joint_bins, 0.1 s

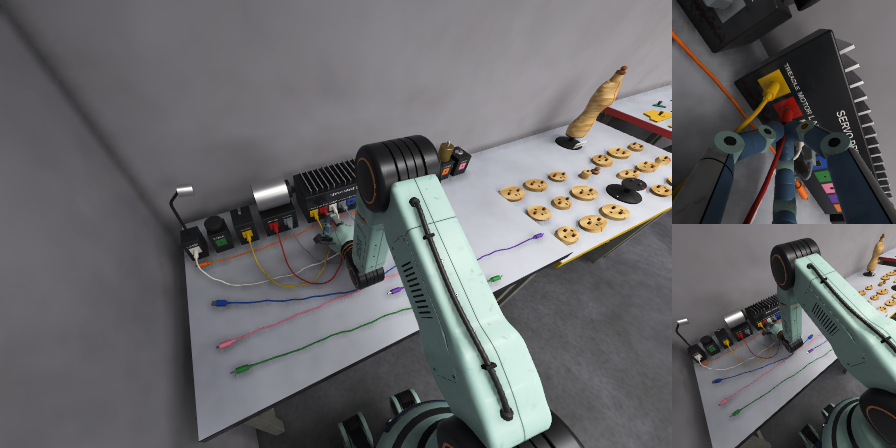R joints 3 50 120 -5 -79 58, 598 -14 48, 98 3 -18, 12 -84 53, 1, tips 0 -8 147, 7 4 148, -7 5 148. Torso joints 255. Base. Camera 46 181 681, 62 -24 -75, -37 -93 0

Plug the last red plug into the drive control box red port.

128 129 127 128 128 128 0 128 128 128 128 128 128 128 128 128 128 128 128 128
